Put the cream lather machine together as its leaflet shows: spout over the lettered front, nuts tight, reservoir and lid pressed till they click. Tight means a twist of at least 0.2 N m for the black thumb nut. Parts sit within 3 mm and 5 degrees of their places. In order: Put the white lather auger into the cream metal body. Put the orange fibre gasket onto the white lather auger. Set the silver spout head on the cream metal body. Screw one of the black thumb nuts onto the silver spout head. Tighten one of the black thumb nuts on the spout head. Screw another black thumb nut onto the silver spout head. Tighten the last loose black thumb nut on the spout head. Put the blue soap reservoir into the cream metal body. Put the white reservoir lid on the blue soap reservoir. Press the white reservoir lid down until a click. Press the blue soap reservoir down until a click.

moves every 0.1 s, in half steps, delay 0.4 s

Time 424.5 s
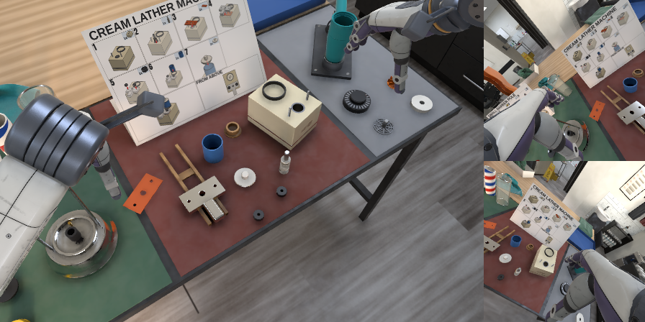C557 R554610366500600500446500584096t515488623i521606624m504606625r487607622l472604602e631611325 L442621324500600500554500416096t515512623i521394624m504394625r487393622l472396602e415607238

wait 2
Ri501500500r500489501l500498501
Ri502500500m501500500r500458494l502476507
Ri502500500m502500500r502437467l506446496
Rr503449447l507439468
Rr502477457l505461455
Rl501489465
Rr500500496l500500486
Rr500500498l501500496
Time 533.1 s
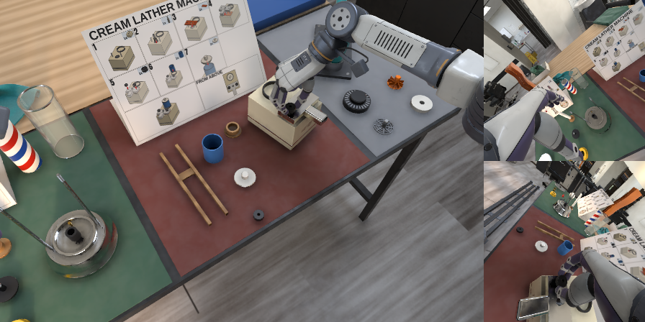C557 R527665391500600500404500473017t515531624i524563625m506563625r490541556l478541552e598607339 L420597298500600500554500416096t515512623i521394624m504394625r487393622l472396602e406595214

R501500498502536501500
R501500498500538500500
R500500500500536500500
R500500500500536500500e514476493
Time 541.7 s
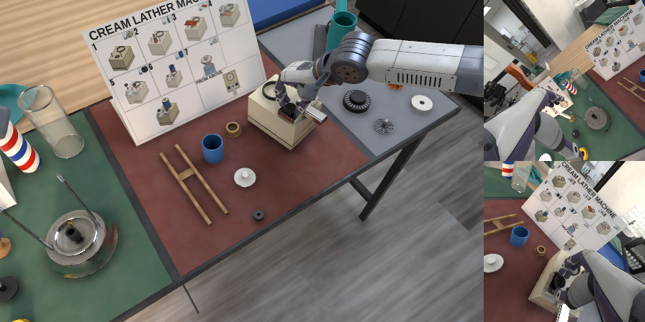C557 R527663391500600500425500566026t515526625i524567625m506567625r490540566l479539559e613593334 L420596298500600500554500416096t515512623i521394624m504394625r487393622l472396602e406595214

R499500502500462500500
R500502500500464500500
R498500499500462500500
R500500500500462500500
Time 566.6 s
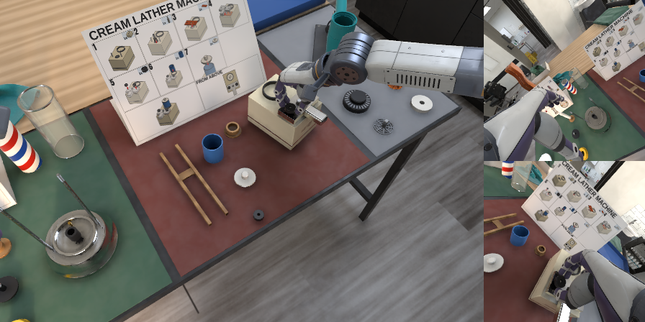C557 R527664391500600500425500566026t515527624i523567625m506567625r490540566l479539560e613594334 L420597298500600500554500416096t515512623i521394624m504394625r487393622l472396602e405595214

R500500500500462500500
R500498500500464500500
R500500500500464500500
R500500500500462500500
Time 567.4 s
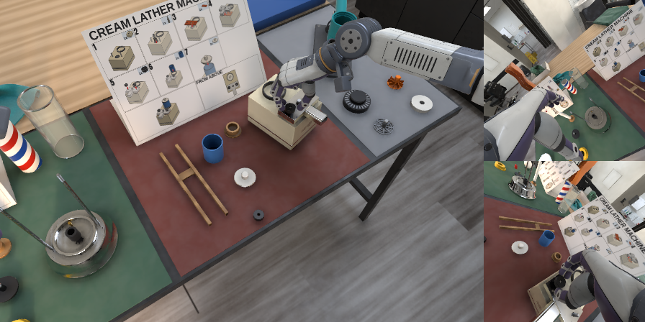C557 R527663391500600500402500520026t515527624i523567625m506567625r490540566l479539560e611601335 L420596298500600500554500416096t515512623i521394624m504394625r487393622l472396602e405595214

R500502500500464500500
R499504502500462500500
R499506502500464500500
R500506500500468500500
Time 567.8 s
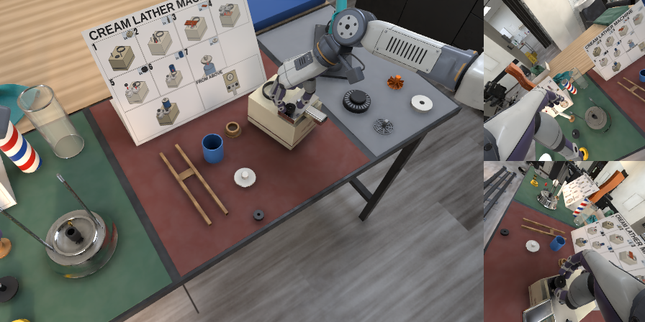C557 R527663391500600500400500492026t515527624i523567625m506567625r490540566l479539560e605605337 L420597298500600500554500416096t515512623i521394624m504394625r487393622l472396602e405595214

R502506501500474500500
R502504501501486498500
hold
hold
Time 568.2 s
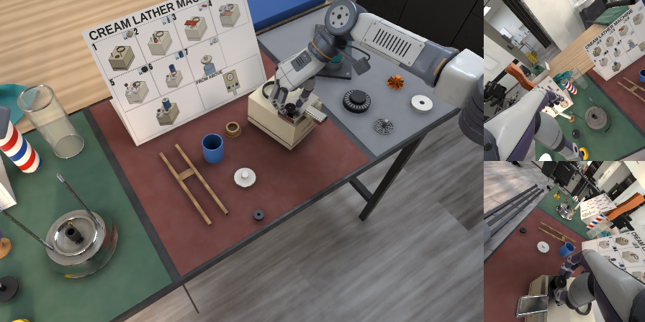C557 R527664391500600500406500465026t515527624i523567625m506567625r490540566l479539560e597607339 L420597298500600500554500416096t515512623i521394624m504394625r487393622l472396602e405595214

R500500500500500500500
hold
Rt500505500i500495500m500495500
hold
Rt500505500i500495500m500499500
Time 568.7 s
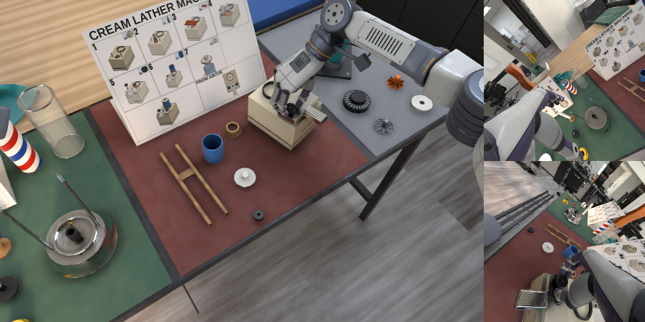C557 R527665391500600501411500454026t515527624i523567625m506567625r490540566l479539560e592608340 L420597298500600500554500416096t515512623i521394624m504394625r487393622l472396602e405595214

Rt500502500i500501500m500501500
Rt500504499i500498499m500497499l500500499
Rt501508498i499495499m500494498r500500497l500500497
Rt501506498i499495499l501500497
Rt501506498i499495499r500500497
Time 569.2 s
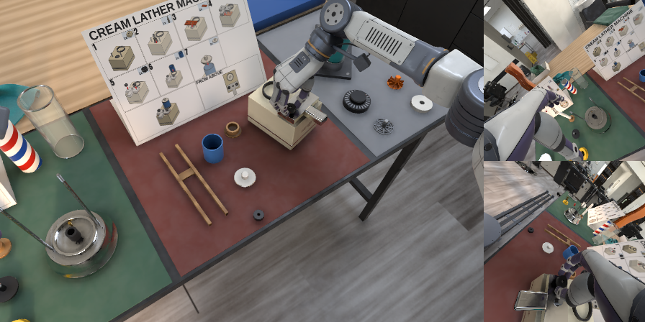C557 R527665391500600500411500454020t515530625i524564626m506565626r490540566l479539560e592608340 L420597298500600500554500416096t515512623i521394624m504394625r487393622l472396602e405595214

Rr500500497l501501498
Rl500500498
Rr500500497l500500498
R502500501500502500500r500501497l500500498
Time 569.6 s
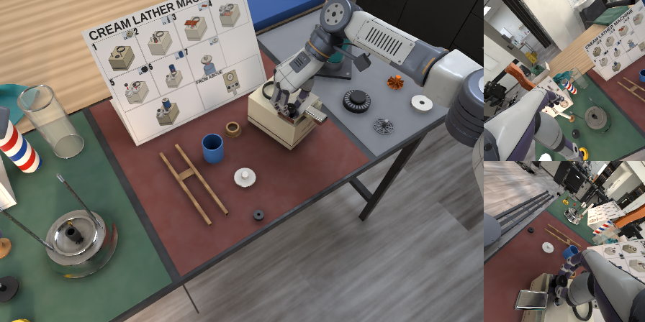C557 R527665391500600500411500454018t515531624i524564626m507565625r490540563l479539557e592608340 L420597298500600500554500416096t515512623i521394624m504394625r487393622l472396602e405595214

R502500501500510500500l500501498
R502500501500520500500r500501498l500501498
R502500501500530500500t501507498m499494498r500501498l500501498e537488496
R502500501500536500500t501508498i499495498r500501498
R500500500500538500500t501510497i499494498m500493498l500501499
R500498500500538500500m500494498r500501499l500501499
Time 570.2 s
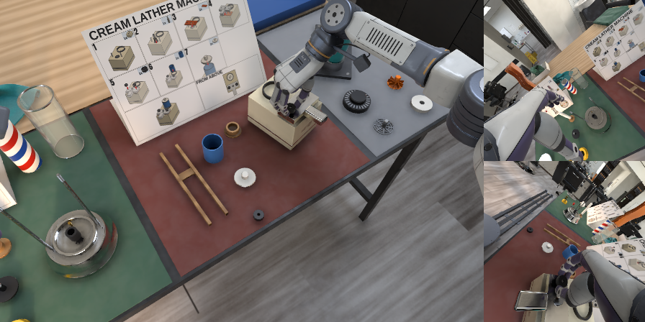C557 R527665391500600500410500457018t515532624i524564626m507565625r490541559l479540554e593608340 L420597298500600500554500416096t515512623i521394624m504394625r487393622l472396602e405595214

R500498500499538502500
R500500500499536502500r500501499
R500500500500536500500t500508498i499495499m500495498
R500500500501536498500t500506499i499496499m500496499
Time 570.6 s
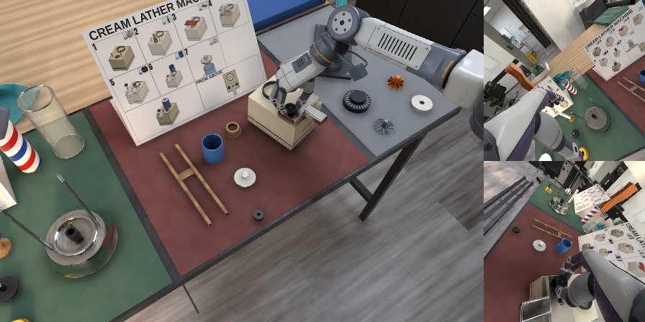C557 R527665391500600500402501480017t515532624i524564625m506564625r490542557l478541552e601606338 L420597298500600500554500416096t515512623i521394624m504394625r487393622l472396602e406596215

R502500501500536500500e521478492
R502500501500538500500
R502500501500538500500
R500500500500538500500
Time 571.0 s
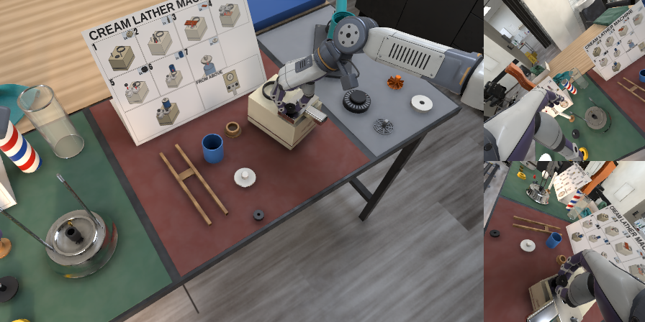C557 R527665391500600500400500508017t515532624i524564625m506564625r490543556l478542551e608604336 L420596298500600500554500416096t515512623i521394624m504394625r487393622l472396602e406596215

R500500500500536500500
R500502500500536500500
R500500500500538500500e496472498
R500500500500538500500
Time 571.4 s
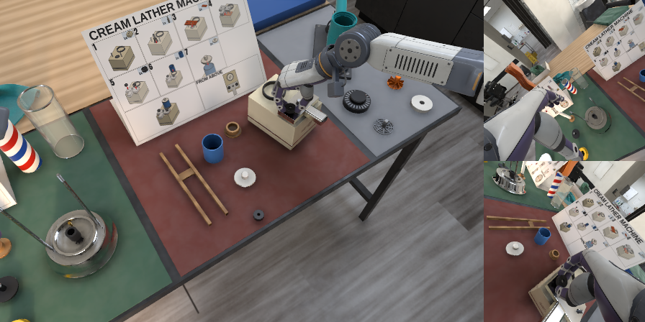C557 R527665391500600500406500535017t515532624i524564625m506564626r490543556l478542551e612600335 L420597298500600500554500416096t515512623i521394624m504394625r487393622l472396602e405595214

R499502502500538500500
R499502502500536500500
R500502500500536500500
R500502500500538500500e492504503
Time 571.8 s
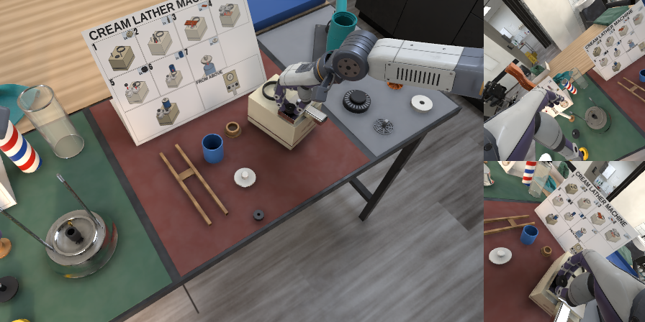C557 R527665391500600500419500559017t515531624i524564625m506564626r490543556l478542551e613595334 L420597298500600500554500416096t515512623i521394624m504394625r487393622l472396602e405595214

R499502502500538500500
R501502503500538500500
R501500503500538500500t502509497i499496499
R499502502500538500500t502510497m500496498
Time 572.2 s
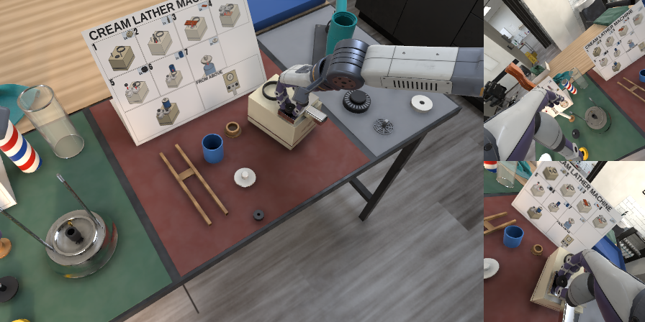C557 R527665391500600500439500579017t514531624i524563625m506563626r490543556l478542551e611592334 L420596298500600500554500416096t515512623i521394624m504394625r487393622l472396602e405595214

R499502502500536500500t502511497i499495499
R500500500500536500500
R500500500498538499500
R499500502498538499500t501509498i499496499m500497499
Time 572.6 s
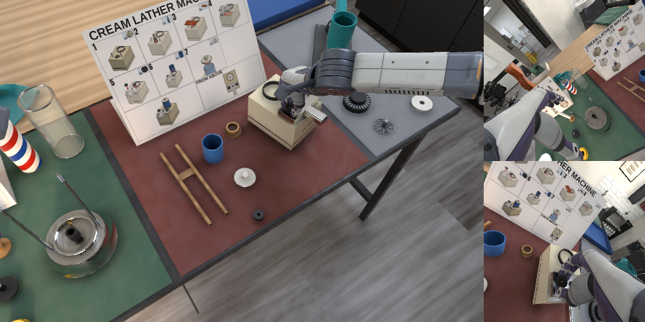C557 R527665391500600500460500592017t515531625i524563625m506563625r490543556l478542551e609592335 L420596298500600500554500416096t515512623i521394624m504394625r487393622l472396602e406596215

R499500502500536500500t500507498m500498499e465492508
R499500502501536498500t501509498
R500500500501538498500t501510497m500497499
R500500500500538500500t502512497m500496499
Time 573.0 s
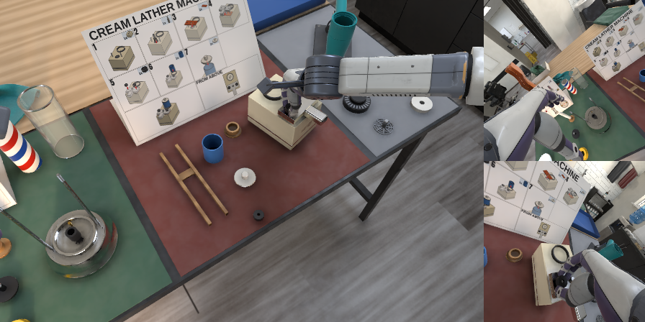C557 R526665391500600500490500600017t515531624i524563625m506563625r490543556l478542551e604592337 L420596298500600500554500416096t515512623i521394624m504394625r487393622l472396602e406596215

R499500502500536500500i499495499
R501500503498536499500t502508498i499497499m500498499
R501500503498536499500t502509498i499496499m500497499
R501502503500536500500t502510497e463498502
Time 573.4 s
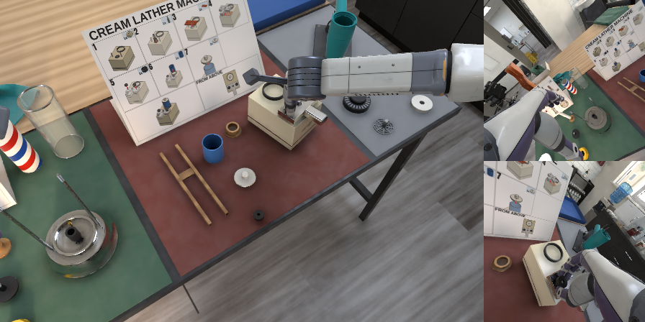C557 R526665391500600500514500599017t514530624i524563625m506563625r490543556l478542551e597591338 L420596298500600500554500416096t515512623i521394624m504394625r487393622l472396602e405595214

R500502500500538500500t502512496i499496498
R500502500500538500500
R502502501500536500500
R501500503500536500500t502510498
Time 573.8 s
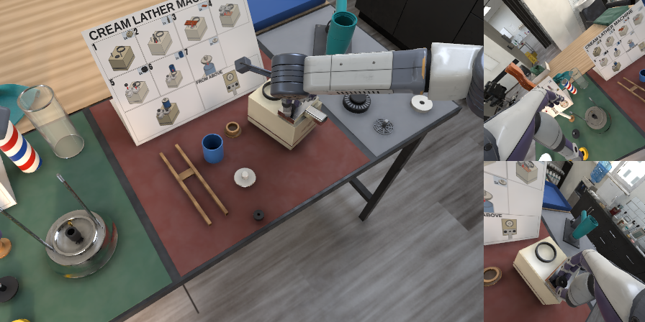C557 R526665391500600500541500591017t515530624i524563625m506563625r490543556l478542551e589592339 L420597298500600500554500416096t515512623i521394624m504394625r487393622l472396602e405595214

R501500503498536499500t502511497i499495499m500496498
R499500502498536499500
R499500502500538500500e463506498
R502500501500538500500e461500497
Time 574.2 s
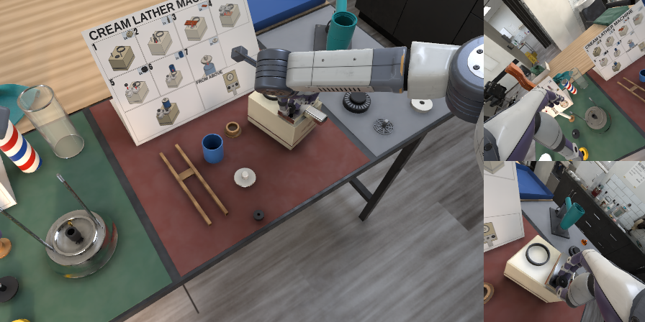C557 R526665391500600500567500574017t515531624i523563625m506563625r490543556l478542551e582593339 L420597298500600500554500416096t515512623i521394624m504394625r487393622l472396602e406596215

R502500501500536500500
R500500500500534500500
R502500501500532500500
R502500501500526500500
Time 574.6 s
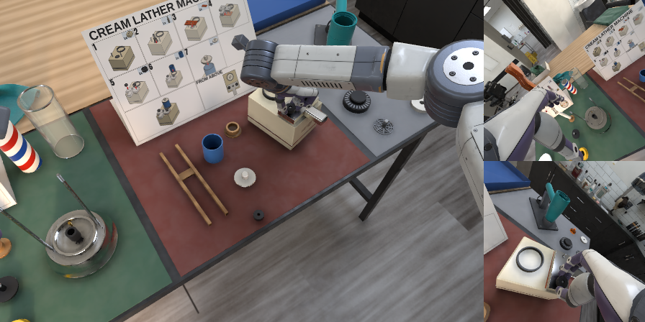C557 R526665391500600500585500552017t514531624i523562625m506563625r490543556l478542551e575595339 L420597298500600500554500416096t515512623i521394624m504394625r487393622l472396602e406596215

R502500501500514500500t502508498i499497499m500498499
Rt502509498
Rt502508498m500498500
hold
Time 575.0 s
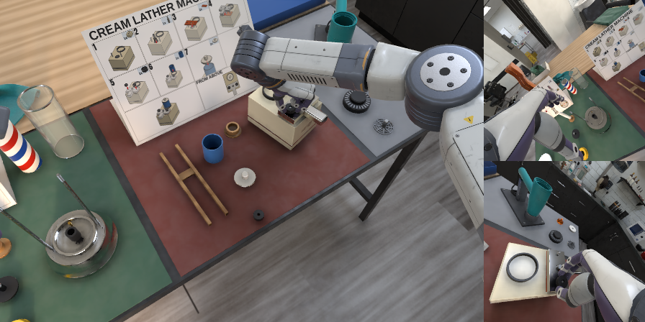C557 R526665391499600500596501528017t514531624i523563625m506563625r490543556l478542551e568597339 L420597298500600500554500416096t515512623i521394624m504394625r487393622l472396602e406596215

Rt502509497
Rt502511497i500496499m500497499
Rt502509498
Rt501503500i500499500m500499500
R500498500t500499500i499501500m500501500
Rt500497500i499504500m500504500
R499498502
R500496500500490500500t500498500
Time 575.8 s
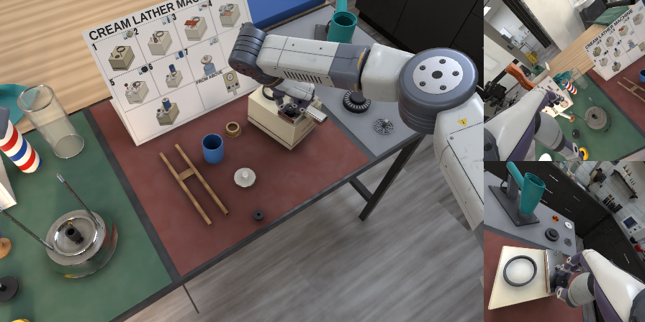C557 R526665391500600500597500522018t514530624i524563625m506563625r490543556l478542551e567598338 L420597298500600500554500416096t515512623i521394624m504394625r487393622l472396602e406596215

R500496500500478500500
R501496498500470500500m500501500r500500503l500498504e523480502
R499496497500466500500i501500500r500499504l500499503
R500496500500464500500t501500500i501501500r500498507l501498506
R500498500500462500500r500499504l501500503
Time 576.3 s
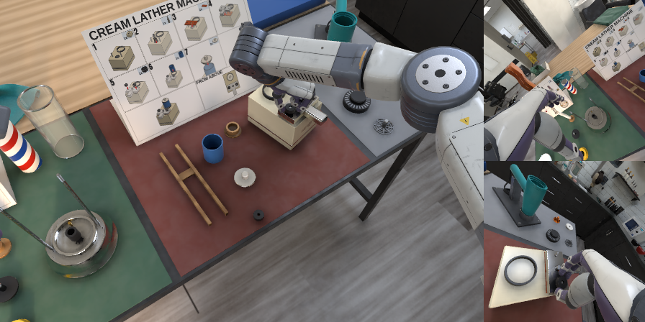C557 R526665391500600500597500525024t514527624i523566625m506566625r490543556l478542551e567597338 L420597298500600500554500416096t515512623i521394624m504394625r487393622l472396602e406596215

R500498500500462500500r500501503l500500503
R500500500500464500500r500500502l500500502
R500500500500464500500
R500498500500464500500e531486499
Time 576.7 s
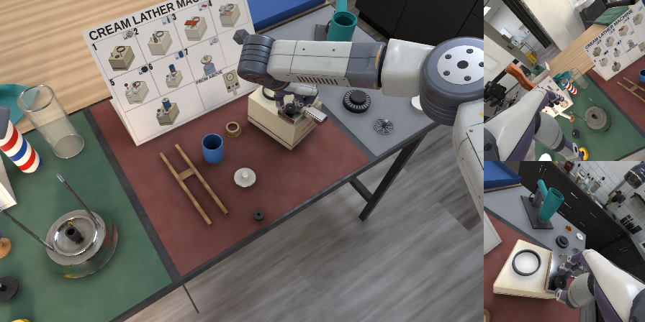C557 R526664391500600500588500548025t514527624i524567625m506567625r490542560l478540555e573593339 L420597298500600500554500416096t515512623i521394624m504394625r487393622l472396602e406596215

R500500500500464500500r500499501l500500501
R501500498500464500500r500499501
R501500498500464500500r500500502
R500500500500462500500r500500501l501499501
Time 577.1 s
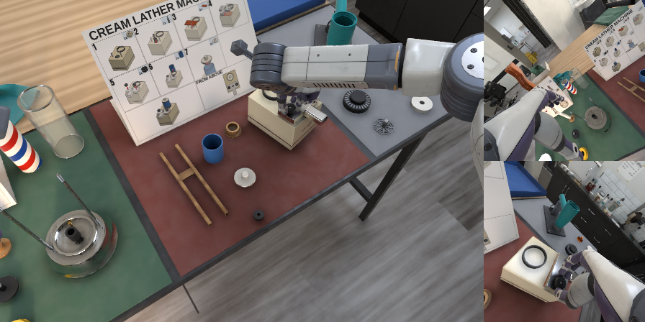C557 R526664391500600500568500573026t515527624i524567625m506567625r490541564l478540558e580592339 L420597298500600500554500416096t515512623i521394624m504394625r487393622l472396602e406596215

R500502500500462500500
R502500501499464502500e534494494
R500500500499464502500
R501500498500464500500
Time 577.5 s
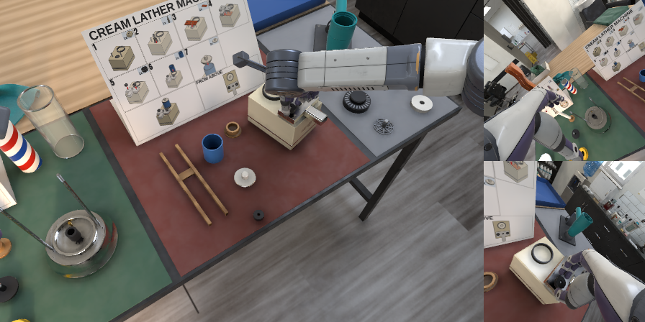C557 R526663391501600500546500589026t515527624i524567625m506567625r490540566l478540559e587590339 L420597298500600500554500416096t515512623i521394624m504394625r487393622l472396602e405595214

R500500500500464500500
R500500500502464501500
R500500500501462503500 L500500500
R502500501499464502500e529500494
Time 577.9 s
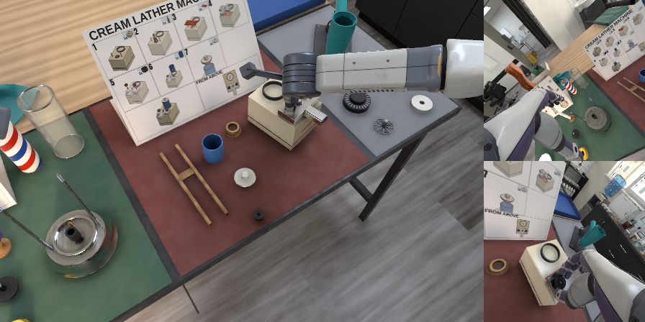C557 R526664391500600500520500598026t515527624i524567625m506567625r490540566l479539560e595589338 L420597298500600500554500416096t515512623i521394624m504394625r487393622l472396602e406596215

R502500501500464500500
R500500500500464500500
R500502500500464500500
R502500501500464500500
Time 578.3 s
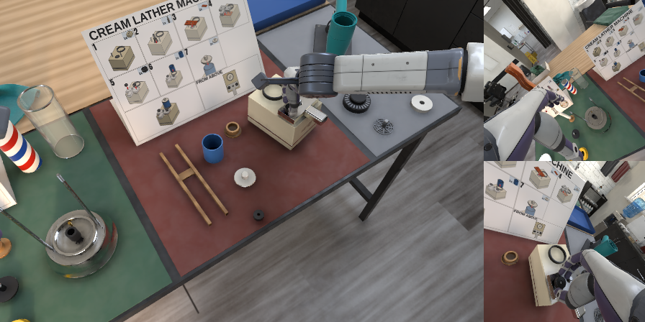C557 R526664391500600500492500600026t515527624i524567625m506567625r490540566l479539560e602590337 L420596298500600500554500416096t515512623i521394624m504394625r487393622l472396602e406596215

R502500501499462502500
R500500500499462502500
R500500500500464500500e511500496
R500498500500464500500
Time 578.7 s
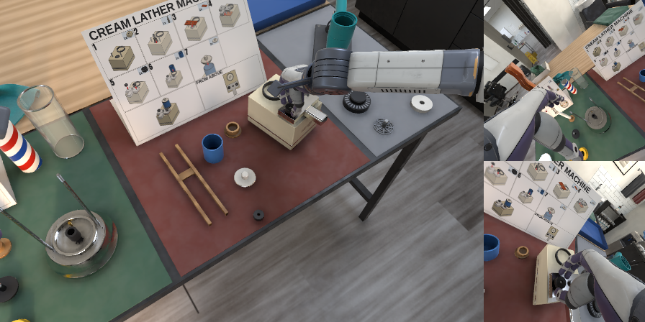C557 R526664391501600500468500595026t515527624i524567625m506567625r490540566l479539560e607591335 L420597298500600500554500416096t515512623i521394624m504394625r487393622l472396602e405595214

R500498500500464500500
R502500501500464500500
R502502501500464500500
R502500501500462500500
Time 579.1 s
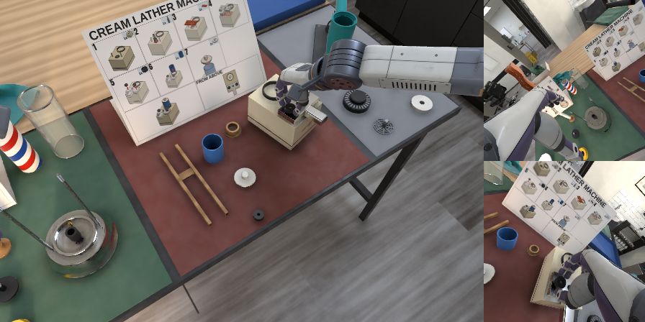C557 R527664391500600500443500582026t515527624i524567625m506567625r490540566l479539560e611592334 L420596298500600500554500416096t515512623i521394624m504394625r487393622l472396602e405595214

R500500500500462500500
R500500500500464500500
R502500501500464500500
R502500501500462500500e491516505
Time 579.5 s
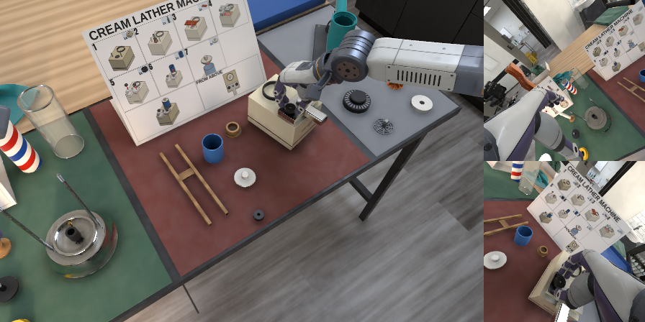C557 R527664391500600500421500561026t515527624i524567625m506567625r490540566l479539560e613594334 L420596298500600500554500416096t515512623i521394624m504394625r487393622l472396602e405595214

R500500500500462500500
R500500500500462500500
R500502500500462500500
R500500500500464500500
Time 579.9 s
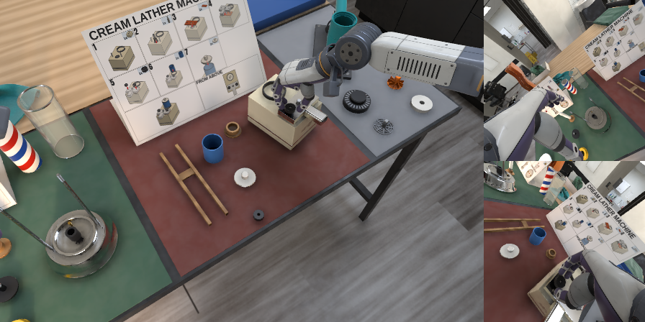C557 R527663391500600500407500537026t515527624i524567625m506567625r490540566l479539560e613598334 L420596298500600500554500416096t515512623i521394624m504394625r487393622l472396602e405595214

R500500500500464500500
R500500500500462500500
R499502502500464500500e467506509
R499502502500464500500
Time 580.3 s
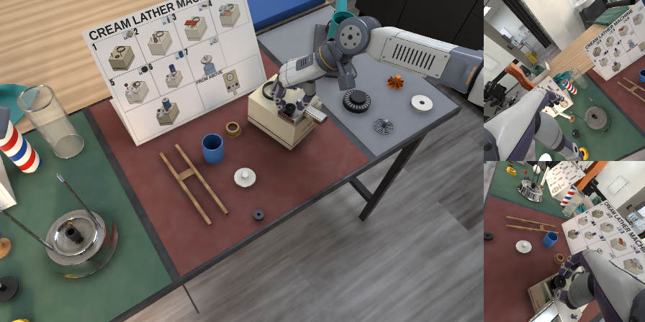C557 R527663391500600500401500513026t515527624i524567625m506567625r490540566l479539560e610602336 L420596298500600500554500416096t515512623i521394624m504394625r487393622l472396602e405595214

R499502502500462500500
R500506500500464500500
R500506500500468500500
R500506500500474500500
